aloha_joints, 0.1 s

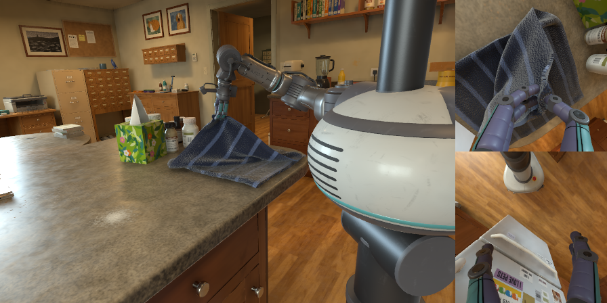R joints 149 -8 56 82 -22 -75 -30, 270 55 1098, 0 0 -100, 0 100 0, 83, tips 0 -50 96, 8 49 97, -8 49 97. L joints 91 85 -119 100 100 -108 102, -211 469 1063, -18 23 -96, -19 94 27, 1, tips 0 17 95, 8 4 95, -8 5 95. Torso joints 329. Camera -282 -329 1197, 11 95 -28, 99 -13 -5
[1.594, 1.488, -2.082, 1.742, 1.746, -1.879, 1.780, 0.02, 0.000, 0.017, 0.095, 0.008, 0.004, 0.095, -0.008, 0.005, 0.095, 2.607, -0.135, 0.986, 1.438, -0.384, -1.305, -0.523, 1.00, 0.000, -0.050, 0.096, 0.008, 0.049, 0.097, -0.008, 0.049, 0.097, 0.329]

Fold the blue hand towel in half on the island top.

[1.585, 1.476, -2.083, 1.572, 1.844, -1.838, 1.851, 0.00, 0.000, 0.001, 0.088, 0.008, 0.015, 0.088, -0.008, 0.015, 0.088, 2.607, -0.135, 0.986, 1.438, -0.384, -1.306, -0.523, 1.00, 0.000, -0.050, 0.096, 0.008, 0.049, 0.097, -0.008, 0.049, 0.097, 0.329]
